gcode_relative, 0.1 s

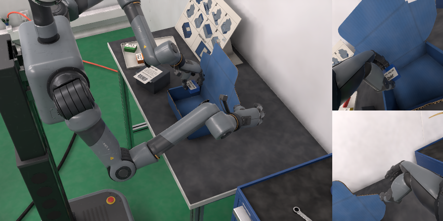R 674 -210 207, 37 80 -47, 90 -43 -2, 46, tips 17 15 123, 26 78 125, 6 78 125, -15 79 121. L 566 58 132, 0 0 -100, -100 -8 0, 36, tips 17 -20 123, 26 -73 125, 6 -73 125, -14 -43 57. Base. Camera 51 -1138 1271, 22 67 -70, 94 -33 -2

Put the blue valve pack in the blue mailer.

T1 G91 G1 X0.0 Y0.0 Z0.0 A0.0 B0.0 C0.0 S45.9
T2 G91 G1 X2.7 Y-22.5 Z-2.7 A0.2 B0.3 C-1.1 S21.5
